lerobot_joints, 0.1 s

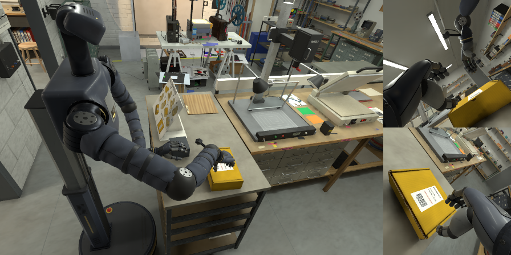R joints 74 35 -103 87 44 -34 50, 614 -102 1027, 7 4 -100, 88 48 8, 59, tips 15 10 124, 21 84 125, 4 84 125, -12 85 122, -28 86 109. L joints 16 25 -85 88 -98 -76 117, 433 17 1009, 93 -16 -33, -31 14 -94, 60, tips 15 -10 124, 21 -84 125, 4 -84 125, -12 -85 122, -27 -87 109. Torso joints 917. Base. Camera 261 -765 1860, 20 75 -63, 98 -20 8
{"right_j1.pos": 74.3, "right_j2.pos": 34.7, "right_j3.pos": -103.3, "right_j4.pos": 86.6, "right_j5.pos": 44.3, "right_j6.pos": -33.9, "right_j7.pos": 49.8, "right_grip.pos": 62, "right_thumb_x.pos": 14.9, "right_thumb_y.pos": 9.7, "right_thumb_z.pos": 124.0, "right_index_x.pos": 21.0, "right_index_y.pos": 84.1, "right_index_z.pos": 125.3, "right_middle_x.pos": 4.2, "right_middle_y.pos": 83.7, "right_middle_z.pos": 125.3, "right_ring_x.pos": -12.4, "right_ring_y.pos": 84.8, "right_ring_z.pos": 121.7, "right_little_x.pos": -27.6, "right_little_y.pos": 86.2, "right_little_z.pos": 109.2, "left_j1.pos": 15.7, "left_j2.pos": 24.5, "left_j3.pos": -85.3, "left_j4.pos": 87.8, "left_j5.pos": -97.6, "left_j6.pos": -75.7, "left_j7.pos": 116.8, "left_grip.pos": 62, "left_thumb_x.pos": 14.5, "left_thumb_y.pos": -9.7, "left_thumb_z.pos": 124.3, "left_index_x.pos": 20.9, "left_index_y.pos": -84.1, "left_index_z.pos": 125.3, "left_middle_x.pos": 3.7, "left_middle_y.pos": -84.3, "left_middle_z.pos": 125.2, "left_ring_x.pos": -12.4, "left_ring_y.pos": -85.1, "left_ring_z.pos": 121.6, "left_little_x.pos": -27.3, "left_little_y.pos": -86.5, "left_little_z.pos": 109.5, "t1.pos": 917.2, "forward.pos": 0.0, "left.pos": 0.0, "turn_left.pos": 0.0}

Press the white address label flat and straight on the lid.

{"right_j1.pos": 73.3, "right_j2.pos": 39.5, "right_j3.pos": -101.6, "right_j4.pos": 94.0, "right_j5.pos": 39.3, "right_j6.pos": -37.7, "right_j7.pos": 54.2, "right_grip.pos": 68, "right_thumb_x.pos": 14.9, "right_thumb_y.pos": 6.2, "right_thumb_z.pos": 124.0, "right_index_x.pos": 21.0, "right_index_y.pos": 87.1, "right_index_z.pos": 125.2, "right_middle_x.pos": 4.2, "right_middle_y.pos": 87.1, "right_middle_z.pos": 125.3, "right_ring_x.pos": -12.4, "right_ring_y.pos": 88.0, "right_ring_z.pos": 121.7, "right_little_x.pos": -26.6, "right_little_y.pos": 87.6, "right_little_z.pos": 109.0, "left_j1.pos": 15.1, "left_j2.pos": 25.3, "left_j3.pos": -85.4, "left_j4.pos": 89.7, "left_j5.pos": -97.9, "left_j6.pos": -75.9, "left_j7.pos": 115.8, "left_grip.pos": 69, "left_thumb_x.pos": 14.6, "left_thumb_y.pos": -6.4, "left_thumb_z.pos": 124.3, "left_index_x.pos": 20.9, "left_index_y.pos": -87.4, "left_index_z.pos": 125.3, "left_middle_x.pos": 3.7, "left_middle_y.pos": -87.6, "left_middle_z.pos": 125.2, "left_ring_x.pos": -12.4, "left_ring_y.pos": -88.4, "left_ring_z.pos": 121.6, "left_little_x.pos": -27.3, "left_little_y.pos": -88.6, "left_little_z.pos": 108.9, "t1.pos": 917.2, "forward.pos": -0.1, "left.pos": 0.0, "turn_left.pos": 0.0}
